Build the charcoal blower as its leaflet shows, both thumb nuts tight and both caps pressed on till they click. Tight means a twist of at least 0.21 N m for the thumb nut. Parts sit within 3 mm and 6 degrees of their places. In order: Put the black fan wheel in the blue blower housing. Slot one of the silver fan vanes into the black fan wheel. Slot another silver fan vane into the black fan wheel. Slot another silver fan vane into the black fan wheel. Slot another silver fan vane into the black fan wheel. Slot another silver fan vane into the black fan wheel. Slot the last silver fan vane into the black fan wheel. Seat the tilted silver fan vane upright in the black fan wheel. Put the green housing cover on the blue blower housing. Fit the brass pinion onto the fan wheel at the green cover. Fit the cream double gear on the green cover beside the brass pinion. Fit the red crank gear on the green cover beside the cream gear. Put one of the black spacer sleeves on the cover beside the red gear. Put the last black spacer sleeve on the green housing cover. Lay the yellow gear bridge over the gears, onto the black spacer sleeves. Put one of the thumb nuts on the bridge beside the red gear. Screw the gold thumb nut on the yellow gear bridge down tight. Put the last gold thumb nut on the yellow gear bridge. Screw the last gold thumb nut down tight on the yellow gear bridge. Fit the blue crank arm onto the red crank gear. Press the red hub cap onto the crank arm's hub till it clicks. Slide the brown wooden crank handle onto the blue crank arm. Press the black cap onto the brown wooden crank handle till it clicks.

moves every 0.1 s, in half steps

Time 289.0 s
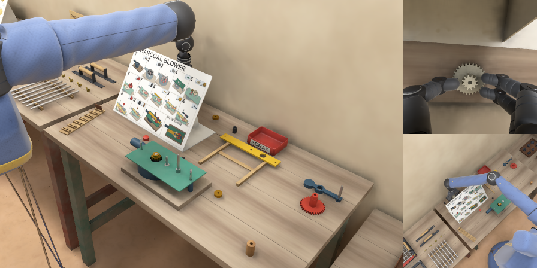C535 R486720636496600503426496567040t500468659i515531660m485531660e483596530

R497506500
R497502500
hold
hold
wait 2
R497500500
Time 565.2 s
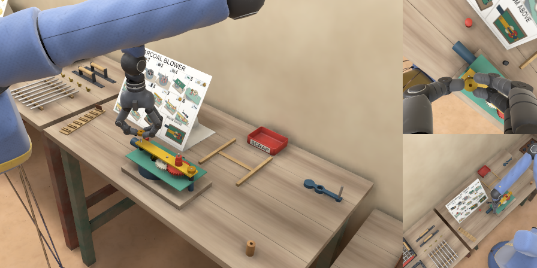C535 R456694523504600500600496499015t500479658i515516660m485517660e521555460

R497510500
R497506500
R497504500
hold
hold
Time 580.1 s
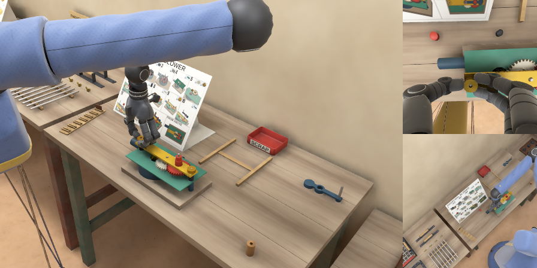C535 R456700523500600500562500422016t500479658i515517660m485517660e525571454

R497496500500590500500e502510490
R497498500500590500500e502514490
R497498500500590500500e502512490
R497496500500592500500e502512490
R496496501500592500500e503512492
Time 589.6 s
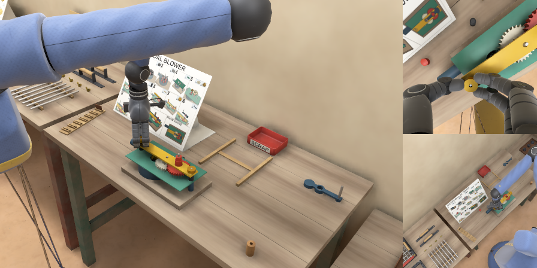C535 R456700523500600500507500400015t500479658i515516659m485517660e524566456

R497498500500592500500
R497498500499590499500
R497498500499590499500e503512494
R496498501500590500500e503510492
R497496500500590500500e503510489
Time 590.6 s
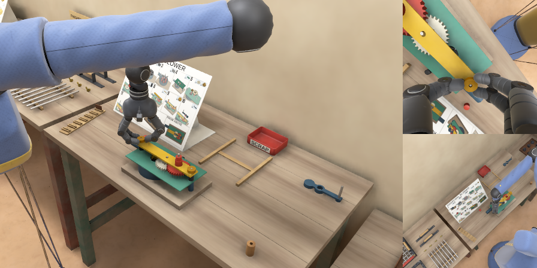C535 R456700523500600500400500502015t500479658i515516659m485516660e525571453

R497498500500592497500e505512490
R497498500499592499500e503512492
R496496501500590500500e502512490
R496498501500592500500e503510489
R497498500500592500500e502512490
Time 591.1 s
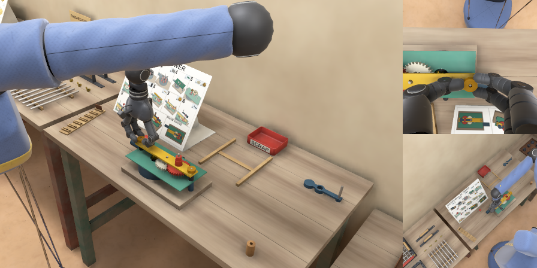C535 R456700522500600500428500570015t500478658i515516659m485516660e525573452

R497496500500590500500e502510490
R496496501500592500500i500496498m500496499e502512493
R496496501500590500500e502512490
R496498501500590500500e502512490
R497498500499570499500
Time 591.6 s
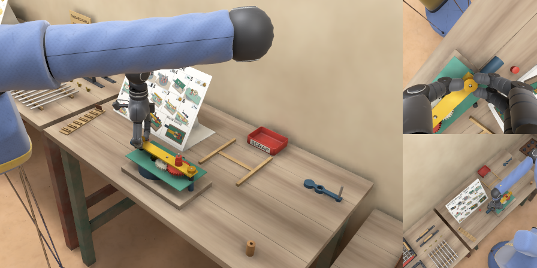C535 R456700522500600500503500600015t500478658i515516659m485516660e526576451

R497496500499536499500
hold
Rt500505498m500497499
Rt500504498i500497498m500498499
Rt500502499i500499499m500499499
Rt500500499i500499500m500499500
Rt500498500i500501500m500501500
Rt500497500i500503500m500503500
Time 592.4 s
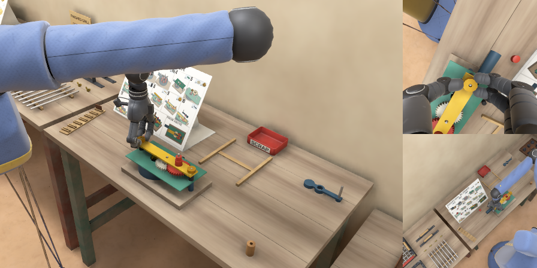C535 R456700522500600499527500596018t500477658i515517660m485517661e526576452

Rt500496500i500504500m500504500
Rt500493500i500510500m500510500
Rt500495500i500510500m500510499
Ri500507500m500507499
Rm500503500
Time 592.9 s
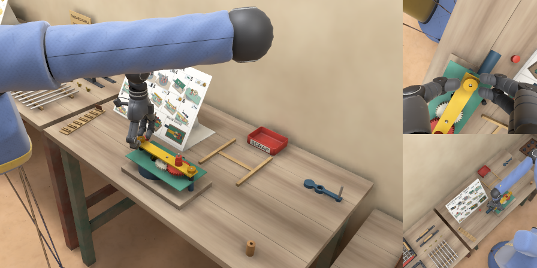C535 R456700522500600499527500596035t500470658i515528660m485528660e526576452

hold
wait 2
R497498500500480500500
R499498501500442500500
R499498501500412500500e502494493
R497498500500404500500e500490497
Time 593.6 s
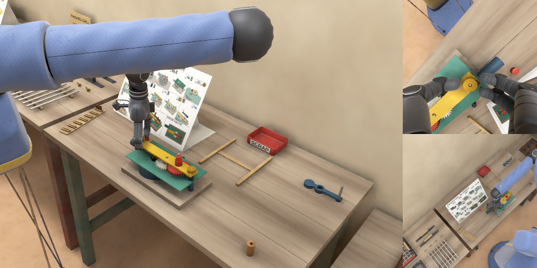C535 R456700522500600500500500600036t500470658i515528660m485528660e526575452

R497498500500404500500e500490497
R499498501500402500500e502492493
R499498501500402500500e500494494
R499496501500402500500e499494499
R499496501500404500500e500492497
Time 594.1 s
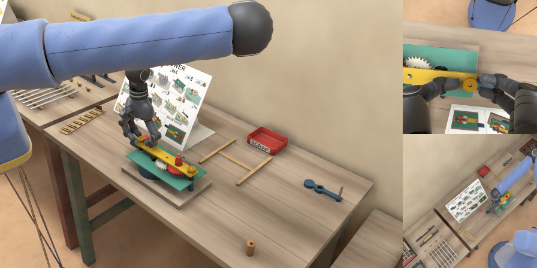C535 R456700523500600500416500555036t500470658i515528660m485528660e525573453

R496498501500404500500e500494497
R496500501500404500500e500496497
R497498500500402500500e499494499
R499496501501402499500e499490499
R496496501501402499500e500492497
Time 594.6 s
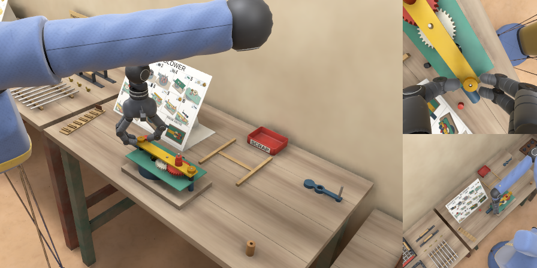C535 R456700523500600500405500470036t500470658i515528660m485528660e525570454

R496496501500404500500e499494499
R496496501500404500500e499494496
R497498500500404500500e499494496
R497498500500404500500e499492499
R496498501500404500500
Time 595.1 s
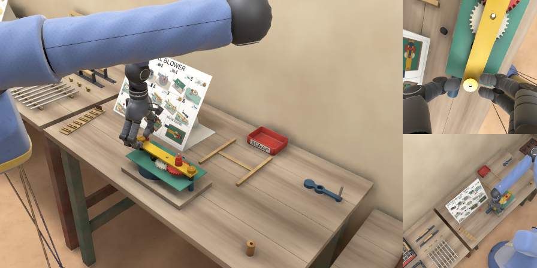C535 R456700523500600500463500407036t500470658i515528660m485528660e524567455

R496498501500402500500
R496498498500402500500e499494499
R497496500500404500500e497488500
R497496500500404500500e497490500
R497498500500404500500e499494496
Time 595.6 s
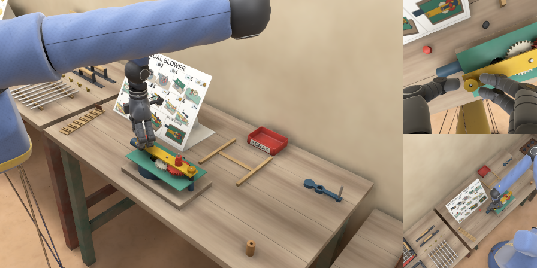C535 R456700523500600500549500413036t500470658i515528660m485528660e523564457

R496498498500404500500e499494496
R496498498500404500500e500494497
R497496500500402500500e500492497
R499498501500402500500e499492499
R497500500500404500500e499494496
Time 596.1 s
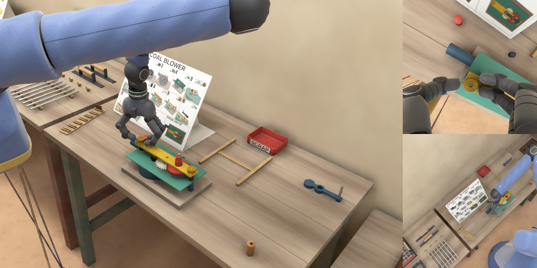C535 R455700523500600500599500484035t500470658i515528660m485528660e523562458

R497496500500404500500e499492496
R496498498500428500500e500496494
R497498500500466500500e502500493
Re503502494
hold
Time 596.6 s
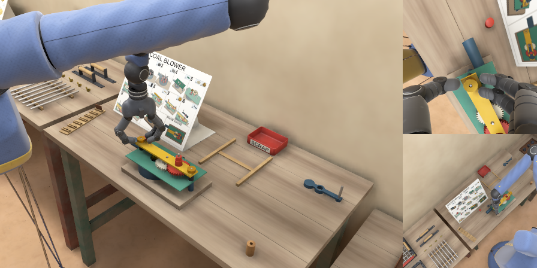C535 R455700522500600500594500534035t500470658i515528660m485528660e522560458

Rt500502500m500499500
Rt500506500i500495500m500495500
hold
Rm500495500
Rt500502500i500495500m500495500
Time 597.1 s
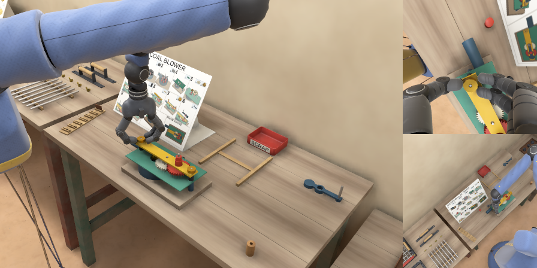C535 R456700522500600500594500533026t500476658i515524660m485524660e522560458

Rt500502500i500495500m500495500
Rt500502500m500495500
Rt500503500i500495500m500495500
Rt500498500i500495500m500495500
Rt500498500m500500499
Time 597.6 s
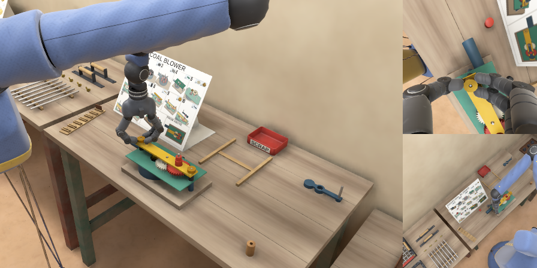C535 R456700522500600500594500533018t500478659i515518660m485518661e522560458

Rt500501499i500500499m500499499
Rt500505498i500499498m500497498
Rt500507497i500497498m500495498
R497498500500524500500t500505498i500497499
R497496500500560500500t500504499i500496499
R497496500501584499500m500495498e503510489
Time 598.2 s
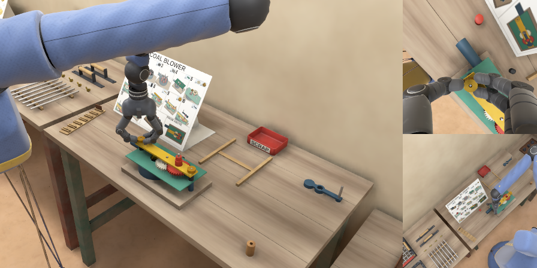C535 R456700523500600500599500514016t500478658i515516659m485517660e523561458

R497498500501588499500t500505498e503508492
R496496501500590500500t500506498m500494498e503510492
R496496501500592500500t500506497i500495498e505514490
R497498500500592500500m500494497e505514490
R497496500500590500500e503512492
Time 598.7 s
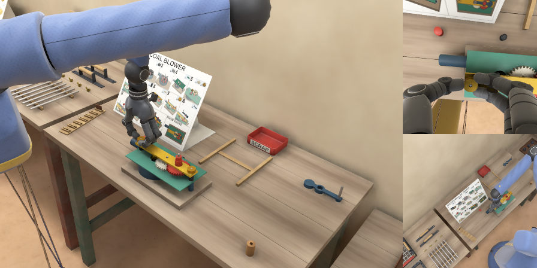C535 R456700523500600500577500436015t500479658i515516660m485517660e523563457

R497496500500590500500e503514489
R496498501500592500500e503514489
R497496500500590500500
R497496500500590500500
R496496501499590499500e505512493
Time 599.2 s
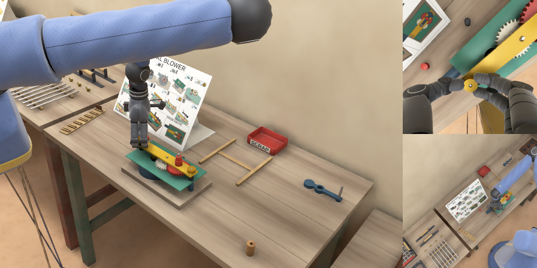C535 R456700523499600500497500400015t500479658i515516660m485517660e524567455

R496496501499592499500e503508494
R496496501501592499500e503510492
R497496500501590499500e505512487
R497496500500590500500e502512490
R496496501500590500500e502512490
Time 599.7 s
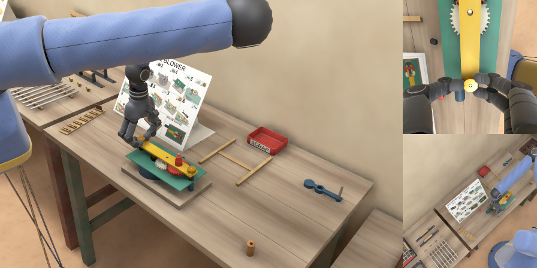C535 R456701523500600500424500435015t500479658i515516660m485517660e524569454

R496496501500590500500e502512493
R496496501500590500500e503510492
R496496501500592500500e502510493
R496496501500592500500
R497496500500592500500
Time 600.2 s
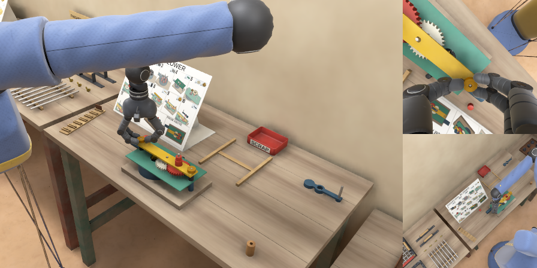C535 R456701522500600500401500513015t500478658i515516660m485516660e525571453

R497496500499590499500e503510492
R497496500499590499500e502506496
R496496501500590500500e502508490
R497496500501592499500e502510490
R497496500501592499500e502510490
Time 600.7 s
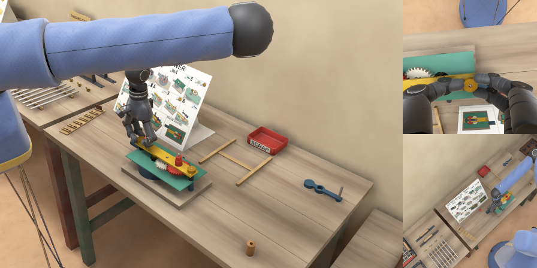C535 R456701522500600500436500577015t500478658i515516660m485516660e525574452

R496496501500590500500e502510493
R496496501500590500500e503512489
R496496501500590500500e502512490
R496496501500592500500e502512490
R496496501500568500500e502508493
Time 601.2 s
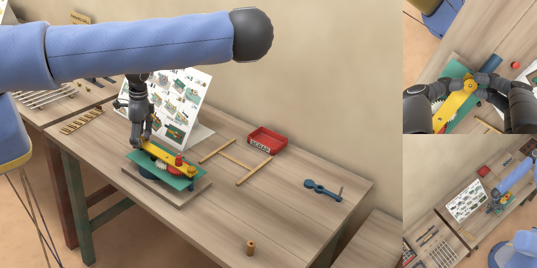C535 R456701522500600500520500598015t500478658i515516660m485516660e526576452

R497496500500532500500
hold
Rt500504498i500498499m500497499
hold
Rt500502499i500499499m500498499
Rt500499500i500499500m500500499
Rt500498500i500501500m500501500
Rt500497500i500503500m500503500
Rt500496500i500504500m500504500
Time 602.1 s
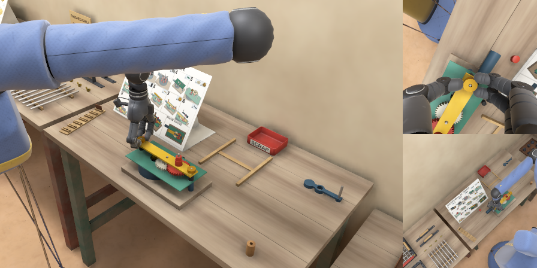C535 R456700522500600500527500596018t500476659i515517660m485518660e526576451

Rt500492500i500511500m500510500
Rt500495500i500510500
Ri500507500
hold
hold
hold
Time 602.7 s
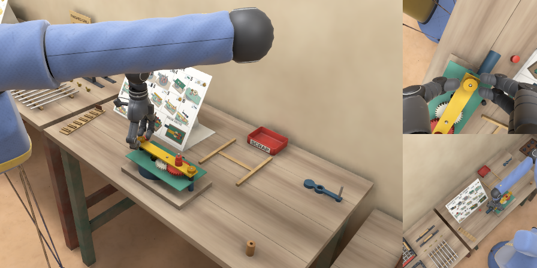C535 R456700522500600500527500596036t500470658i515528660m485528660e526576451

Rt500501500
R496498501500476500500
R497498500500436500500
R499496501499410499500e500492500
R499496501499404499500e500488500
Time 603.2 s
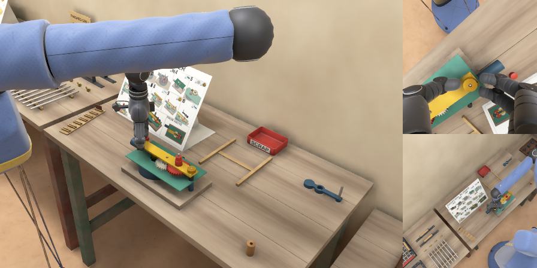C535 R456700523500600500480500598035t500471658i515528660m485528660e526575452

R499498501500404500500e499490499
R499498499500404500500e500494492
R500496500500404500500e500492494
R497498500500402500500e499494499
R497496503500404500500e500492497
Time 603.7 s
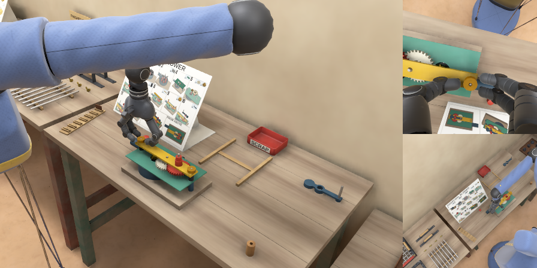C535 R456700523500600500416500554035t500471658i515528660m485528660e525572453

R496500501500404500500e500496497
R499498501500404500500e499494499
R499496501500404500500e499492499
R496498501500404500500e500496497
R496498501500402500500e500494497
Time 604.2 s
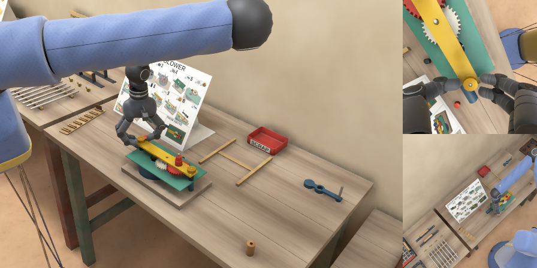C535 R456700523500600500405500469035t500471658i515528660m485528660e525570454

R497498500500402500500e499492499
R497498500500404500500e499492499
R496496501501404499500e500492497
R496496501501404499500e499494499
R496498501500402500500e500494497
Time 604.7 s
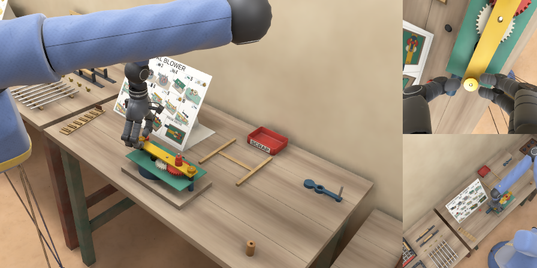C535 R456700523500600500473500404035t500471658i515528660m485528660e524567455

R497498500500402500500e499494496
R497498500500404500500e499492496
R496498498500404500500e499494496
R497496500500402500500e499492499
R497496500500402500500e500492497
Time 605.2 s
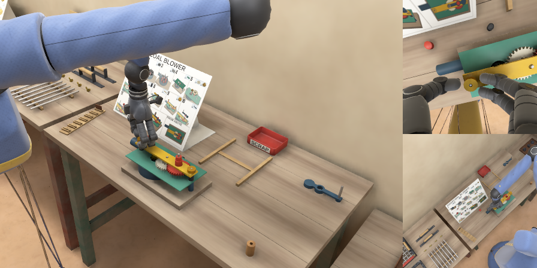C535 R456700523500600500558500419035t500471658i515528660m485528660e523564456

R496498498500402500500e499494499
R496500498500404500500e499496496
R497498500500404500500e499494496
R497496500500404500500e499492499
R497496500500402500500e499492499
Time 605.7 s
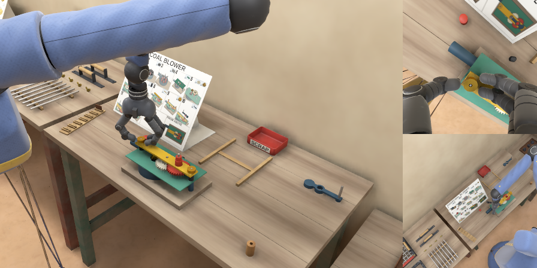C535 R456700523500600500599500485035t500471658i515528660m485528660e523562458

R497498500500404500500e499492499
R496498498500432500500
R497496500500470500500
hold
hold
hold
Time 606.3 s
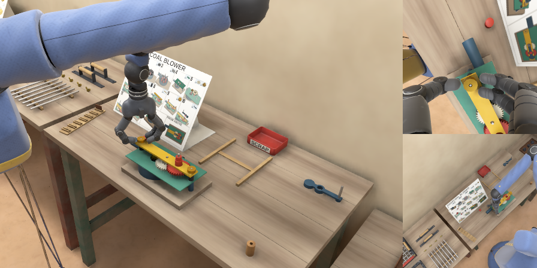C535 R456700522500600500594500534035t500471658i515528660m485528660e522560458

Rt500505500i500495500m500495500
hold
Ri500495500m500495500
Rt500503500i500495500m500495500
Ri500495500m500495500
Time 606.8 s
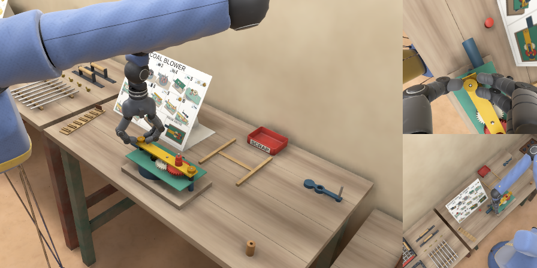C535 R456700522500600500594500533024t500476658i515522660m485522660e522560458

Rt500502500i500495500m500495500
Rt500498500i500495500m500495500
Ri500499500m500499500
Rt500502499i500499499m500499499
Rt500505498i500497498m500497498
Rt500507497i500495497m500495497
hold
R497498500500512500500t500506498i500495498m500494498
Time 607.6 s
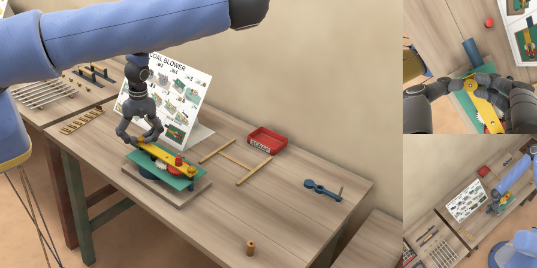C535 R456700522500600500594500533017t500478658i515517659m485518659e522560458

R497498500500544500500t500506498
R497498500500574500500
R496498501500588500500e503510492
R496498501501592499500e502508493
R496496501500592497500e503510494
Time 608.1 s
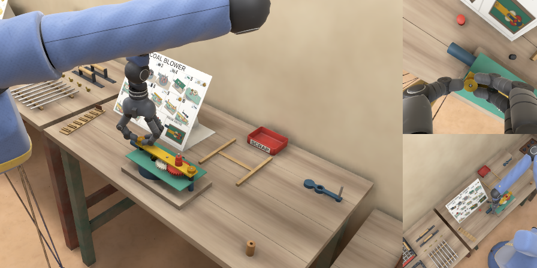C535 R456700523500600500596500472017t500478658i515517659m485517660e523562457

R497496500500590500500e505514490
R497498500500590500500e505512490
R497498500500590500500e505512490
R497498500500592500500e503514489
R496498501500592500500t500506497i500494498m500493497e505514487
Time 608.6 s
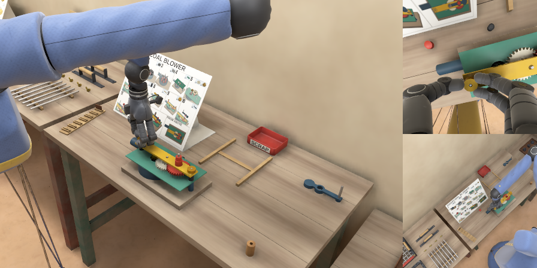C535 R456700523500600500544500410016t500478658i515517660m485517660e523565456

R497498500500592500500e503514489
R497496500500590500500
R496496501499590499500
R496496501499590499500e505512493
R497496503501590499500e503510492
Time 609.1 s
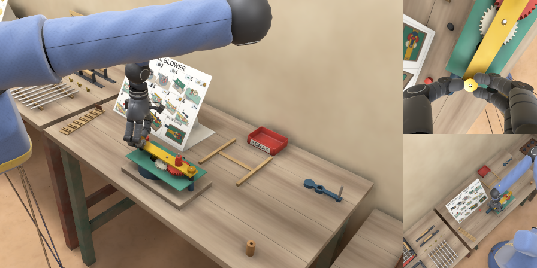C535 R456700523500600500463500407016t500478658i515517660m485517660e524568455

R497496503501592499500e503510489
R496496501500592500500e503512489
R496496501500590500500e502512490
R499496501500590500500e502510490
R499496501500590500500e502510490
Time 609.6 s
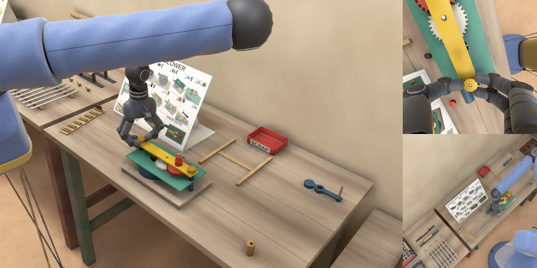C535 R456700523500600500410500457016t500478658i515516660m485516660e525570453

R497496500500590500500e502510493
R497496500500590500500e502512490
R499496501500590500500e502512490
R497496500500590500500e502512490
R496496501500590500500e502512493
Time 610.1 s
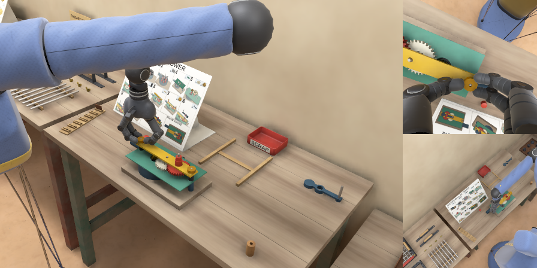C535 R456700522500600500411500545016t500478658i515516660m485516660e525572453

R496496501499592499500e503512494
R496496501500590500500e500512494
R496496501500590500500e502510490
R497496500500592500500e502510487
R497498500500592500500e502512490
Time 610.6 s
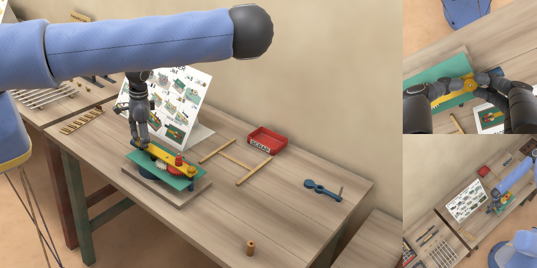C535 R456700522500600500473500596016t500478658i515516660m485516660e526575452

R497496500500592500500e502512490
R497496500499580499500e503510492
R497498500499546499500e503508492
Re503502492
R497496500501502499500
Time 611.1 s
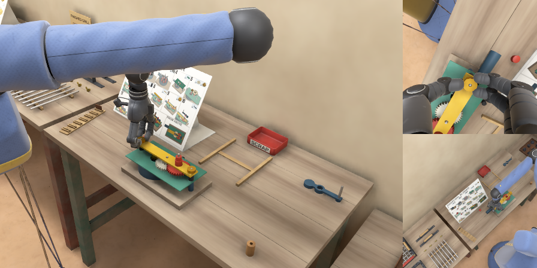C535 R456700522500600499527501596016t500478658i515516660m485516660e526576452

hold
R497498500500500500500
Rt500505498i500497498m500497498
Rt500501500i500499500m500499500
Rt500499500i500501500m500501500
Rt500497500i500502500m500502500
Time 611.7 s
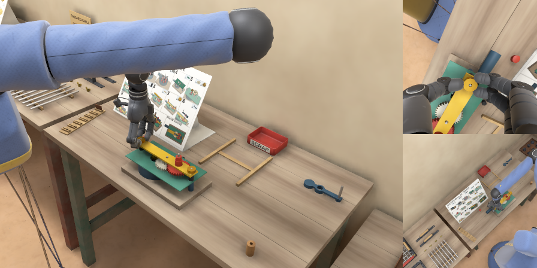C535 R456700522500600500527500596018t500477658i515517660m485518660e526576452

Rt500496500i500504500m500503500
Rt500495501i500507500m500507500
Rt500494500i500512500m500511500
Rt500496500i500509500m500508500
Rt500498500i500505500
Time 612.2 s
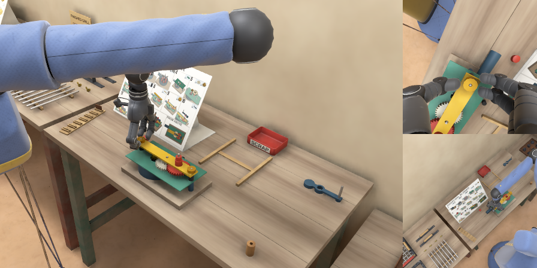C535 R456700522500600500527500596035t500470658i515528660m485528660e526576452

Ri500501500
Ri500499500
Rt500501500
R497496500500488500500
R497496500500452500500
R499498501500420500500e499492499
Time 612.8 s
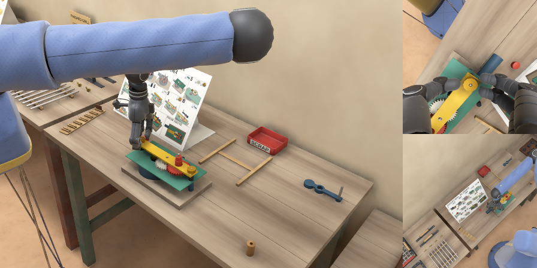C535 R456700522500600500504500600035t500471659i515528660m485528660e526576451

R497498503500404500500e500490497
R497496503500402500500e500492497
R499498499500402500500e500494494
R499498499500402500500e499492496
R497498500500404500500e499494499
